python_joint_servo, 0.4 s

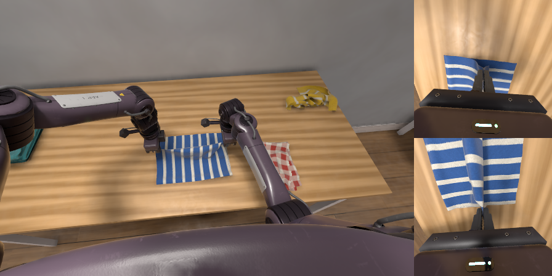R joints 17 -3 -10 76 -11 -92 -69, 532 -127 901, 1 0 -100, 100 0 1, 4. L joints 82 22 -120 70 -56 2 52, 530 156 901, 1 0 -100, 100 0 1, 3. Torso joints 894. Base. Head -6 57. Camera 127 -6 1591, 53 -5 -84, -10 -100 0
right.servo_j([0.289, -0.057, -0.167, 1.329, -0.198, -1.613, -1.199])
right.gripper.move(0.004)
left.servo_j([1.426, 0.380, -2.095, 1.229, -0.978, 0.042, 0.907])
left.gripper.move(0.003)
torso.move(0.894)
base.move(0.000, 0.000, 0.000)
head.move(-0.099, 0.999)

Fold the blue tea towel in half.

right.servo_j([0.328, -0.058, -0.168, 1.248, -0.196, -1.580, -1.200])
right.gripper.move(0.006)
left.servo_j([1.400, 0.338, -2.100, 1.138, -0.970, 0.076, 0.875])
left.gripper.move(0.006)
